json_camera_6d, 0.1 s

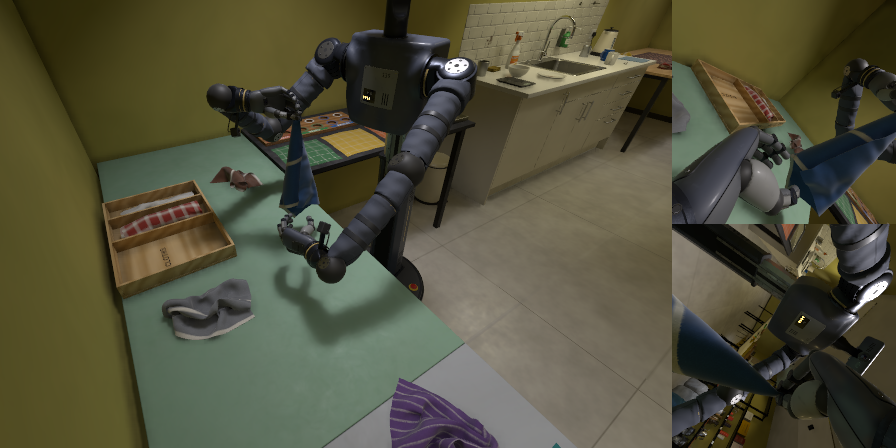R -110 -295 908, 76 48 -43, 64 -46 61, 0, tips 13 44 124, 20 51 126, 4 48 125, -12 47 122, -28 49 110. L -107 -15 953, 5 -54 84, 100 4 -3, 38, tips 15 -20 124, 21 -73 126, 4 -73 125, -13 -74 121, -28 -76 109. Base. Camera 732, 2 -79 -61
{"right": {"position": [-0.110, -0.295, 0.908], "rotation": [-0.097, 0.742, 0.663, 0.640, -0.463, 0.612], "gripper": 0.000, "thumb": [0.013, 0.044, 0.124], "index": [0.020, 0.051, 0.126], "middle": [0.004, 0.048, 0.125], "ring": [-0.012, 0.047, 0.122], "little": [-0.028, 0.049, 0.110]}, "left": {"position": [-0.107, -0.015, 0.953], "rotation": [0.015, -0.838, -0.545, 0.999, 0.038, -0.030], "gripper": 0.038, "thumb": [0.015, -0.020, 0.124], "index": [0.021, -0.073, 0.126], "middle": [0.004, -0.073, 0.125], "ring": [-0.013, -0.074, 0.121], "little": [-0.028, -0.076, 0.109]}, "base": [0.000, 0.000, 0.000]}

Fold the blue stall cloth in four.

{"right": {"position": [-0.109, -0.295, 0.908], "rotation": [-0.098, 0.742, 0.664, 0.641, -0.463, 0.612], "gripper": 0.000, "thumb": [0.017, 0.063, 0.116], "index": [0.019, 0.037, 0.120], "middle": [0.005, 0.044, 0.122], "ring": [-0.012, 0.048, 0.122], "little": [-0.028, 0.049, 0.110]}, "left": {"position": [-0.107, -0.015, 0.953], "rotation": [0.016, -0.839, -0.545, 0.999, 0.038, -0.030], "gripper": 0.038, "thumb": [0.015, -0.020, 0.124], "index": [0.022, -0.073, 0.126], "middle": [0.004, -0.073, 0.125], "ring": [-0.013, -0.074, 0.121], "little": [-0.028, -0.075, 0.109]}, "base": [0.000, 0.000, 0.000]}
